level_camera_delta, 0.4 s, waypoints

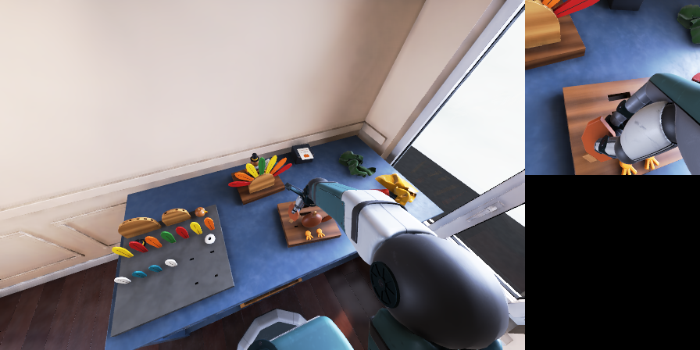R 139 664 364, -38 90 -19, 51 38 77, 2, tips 15 37 125, 21 53 126, 4 55 125. Base. Head 70 50. Camera 855, 0 77 64, 100 0 0

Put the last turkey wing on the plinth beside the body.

R507540494524451478498t502512496i499491497m501497498
